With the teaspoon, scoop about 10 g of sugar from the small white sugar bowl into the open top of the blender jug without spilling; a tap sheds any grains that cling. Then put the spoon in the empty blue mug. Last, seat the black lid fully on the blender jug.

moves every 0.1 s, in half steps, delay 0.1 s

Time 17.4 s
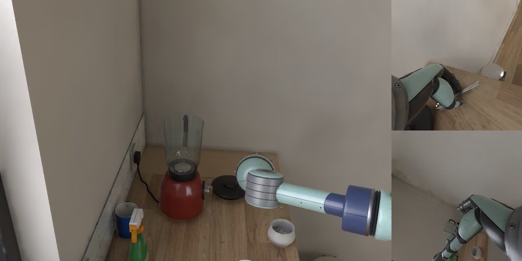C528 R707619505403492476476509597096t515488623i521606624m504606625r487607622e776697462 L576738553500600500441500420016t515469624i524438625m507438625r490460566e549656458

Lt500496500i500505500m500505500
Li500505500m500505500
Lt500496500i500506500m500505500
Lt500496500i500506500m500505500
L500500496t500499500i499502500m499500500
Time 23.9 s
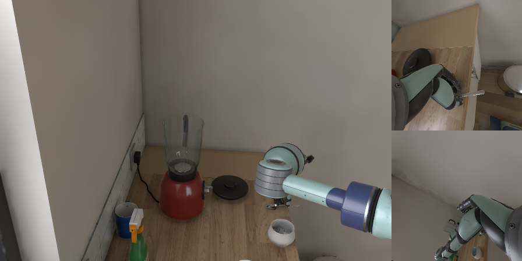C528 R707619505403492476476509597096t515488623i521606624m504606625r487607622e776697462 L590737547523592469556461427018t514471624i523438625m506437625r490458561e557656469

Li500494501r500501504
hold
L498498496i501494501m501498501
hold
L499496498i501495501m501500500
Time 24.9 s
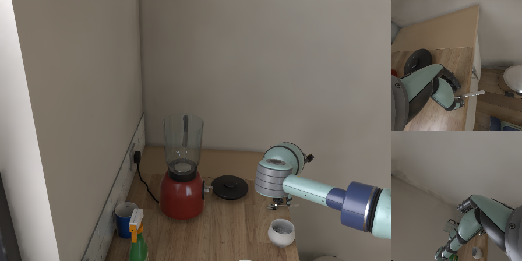C528 R707619505403492476476509597096t515488623i521606624m504606625r487607622e776697462 L590736547523592469556461427025t515473624i524432626m507433625r490459566e557655469

L508448498492526511500t500502500i500500499
L515462499484544517500i499503500
L518476499482552521500e554490558
L520484499483556523500e555492557
L518486499483556523500e554494550
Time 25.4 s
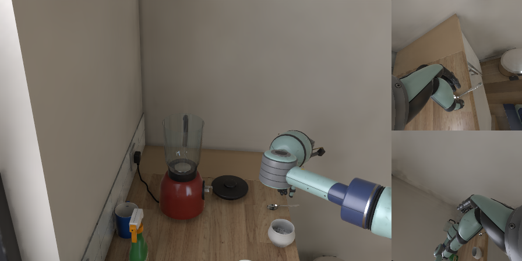C528 R707619505403492476476509597096t515488623i521606624m504606625r487607622e776697462 L592725547497589454533458416028t515475624i524431626m507431625r490459566e561651473

L518488495481556524500
L517488493481556524500
R500496496 L519490492483554523500
L522496490483554523500
L525500487483556523500
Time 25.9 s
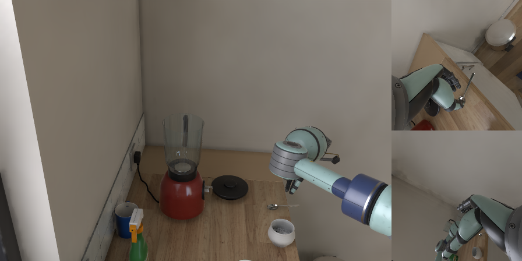C528 R707619505403492476476509597096t515488623i521606624m504606625r487607622e776697462 L595722547453575453498446416028t515475624i523431626m507431625r490459566e569648481

L527506483483556523500e547500532
L530510479482554521500
L530510479480554522500
L529510478481554524500
L528510476483554523500
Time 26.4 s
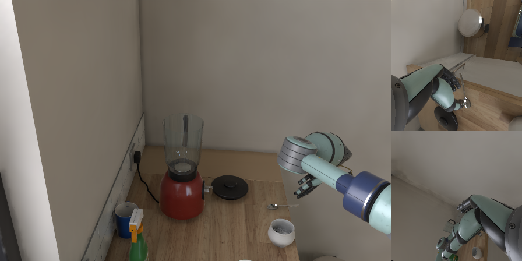C528 R707619505403492476476509597096t515488623i521606624m504606625r487607622e776697462 L602723544420554476471428437028t515475624i523431626m507431625r490459566e576647487

L528510476482556521500
L526510477482556521500e535502520
L523510476483554523500e538502520
L522512477483554523500e535504518
L518512479483554523500
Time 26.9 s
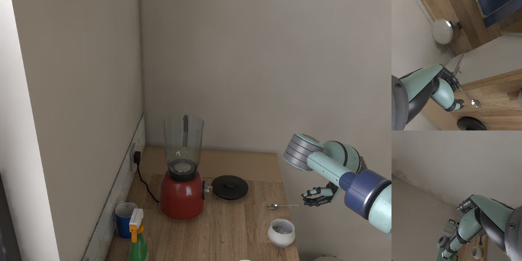C528 R707619505403492476476509597096t515488623i521606624m504606625r487607622e776697463 L609726540407534516462413469028t515475624i523431626m507431625r490459566e581647490

L507516483483554523500
L500516487480554522500
L490520490480554522500e496516497
L485522492482556521500e486524491
L482522492483556523500e475534484
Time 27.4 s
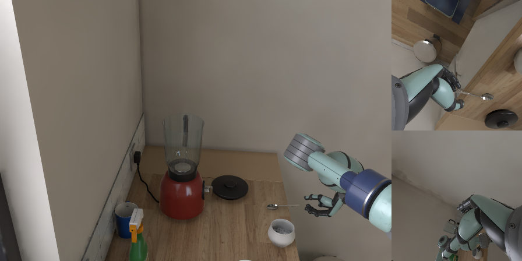C528 R707619505403492476476509597096t515488623i521606624m504606625r487607622e776697462 L610730539419523553473404501028t515475624i523431626m507431625r490459566e582647490

L481522494483554523500e474536482
L482522496483554523500e473530480
L481520499484552520500e473524478
L482524505486544517500e483520484
L485528510490536515500e494520492
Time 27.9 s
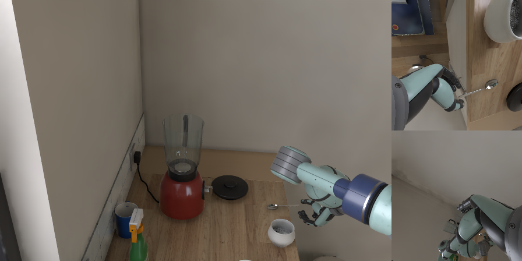C528 R707619505403492476476509597096t515488623i521606624m504606625r487607622e776697462 L606737540454522586502404526028t515475624i523431626m507431625r490459566e572654483

L492518506494520510500e502516499
L497504499497506504500
L501498497
hold
L499498498t500498500i500503500m500502500
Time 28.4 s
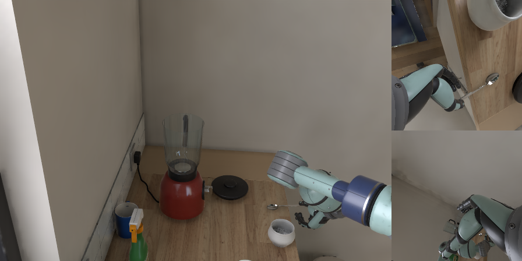C528 R707619505403492476476509597096t515488623i521606624m504606625r487607622e776697462 L605740542464524590512405529028t515475624i523431626m507431625r490459566e569656481

L493496508501502497500t500497499
L486496521501506497500t501485496i499508498m499507497r500500498
L485498524501506497500t500498500i500502500m500503500r500501500
L490500519t501493499i500505499m499504499r500500499
L494500510t501485495i499509497m500508497r500500498
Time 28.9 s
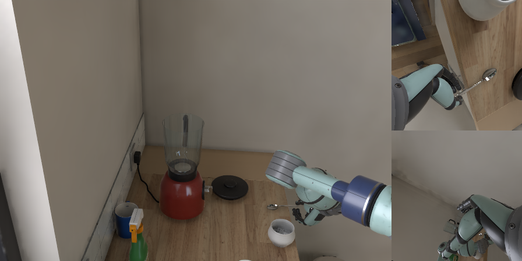C528 R707619505403492476476509597096t515488623i521606624m504606625r487607622e776697462 L603740546468524592511405528015t516467623i523437625m506436624r490460565e568655479

Lt500501500i500501500m500501500r500500501
Lt499508502i501496501m500497502
L500498496m500494503
Lt499505502i501499501m500499501
Lt500497501i500504500m500505500
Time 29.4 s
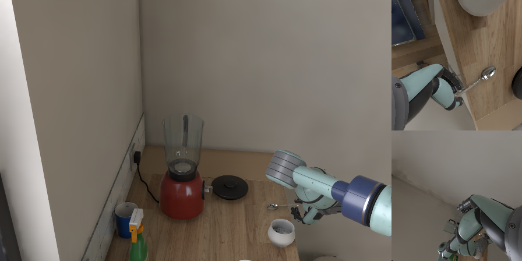C528 R707619505403492476476509597096t515488623i521606624m504606625r487607622e776697462 L602740547468524592511405528017t515469624i524437625m506437625r490460566e568655480

Lt500495500m500505500
Lt500494500i500505500m500505500
Lt500496499i500502500m500501499
Lt501485495i499507498m500507497r500499498
Lt500499500i500502500m500501500r499500500
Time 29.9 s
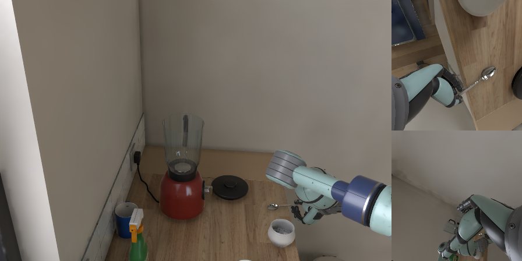C528 R707619505403492476476509597096t515488623i521606624m504606625r487607622e776697462 L602740547468524592511405528007t515464624i524442625m506442625r490460566e568655480

Lt501493498i499504499m500504499r500500499
Lt499507503i500498501m500498502r500500501
Lt500499500i500501500m500501500
Lt499505502i501498501m500498501
Lt500503501
Lt500503501
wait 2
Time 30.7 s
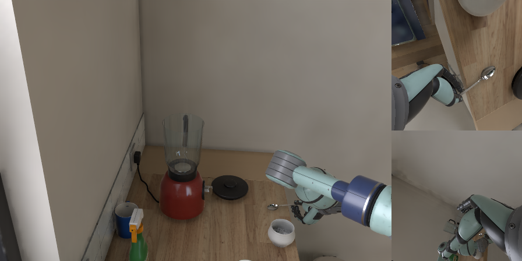C528 R707619505403492476476509597096t515488623i521606624m504606625r487607622e776697462 L602740547468524592511405528004t515463624i524444625m506443625r490459566e568655480

Lt500503500i500497500m500497500
Lt500505500i500495500m500495500
hold
hold
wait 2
L499498498500498500500
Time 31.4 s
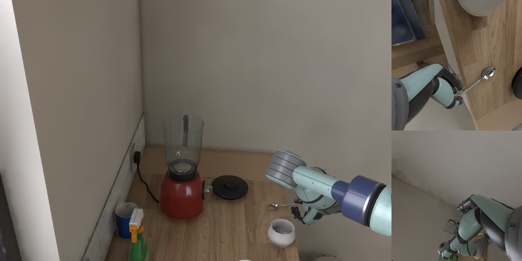C528 R707619505403492476476509597096t515488623i521606624m504606625r487607622e776697462 L602740547468524592511405528014t515467624i524439625m506438625r490459566e568655480

L498498501501494497500
L497500504501492497500
L498500505501490497500
L499500503501492497500
L500498500500496500500
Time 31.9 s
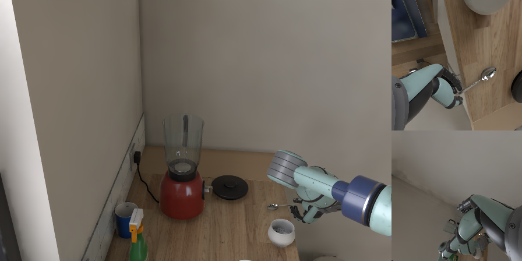C528 R707619505403492476476509597096t515488623i521606624m504606625r487607622e776697462 L602741549462524589507404528014t515467624i524439625m506438625r490459566e569655480

hold
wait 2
Lt500496500i500504500m500503500
Lt500494500i500505500m500504500
Li500506500m500504500
Lt500495500i500506500m500505500
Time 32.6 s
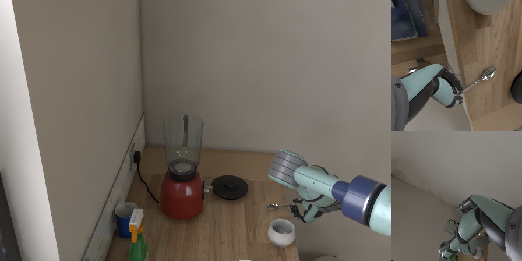C528 R707619505403492476476509597096t515488623i521606624m504606625r487607622e776697462 L602741549461524589507404529009t515465625i524441626m506441625r490459566e569656481

Lt500495500i500506500m500505500
Lt500495500i499505500m500505500
Lm500505500
Lt500496499i499503499m500501500
Lt501491497i499506498m500503498r500500498
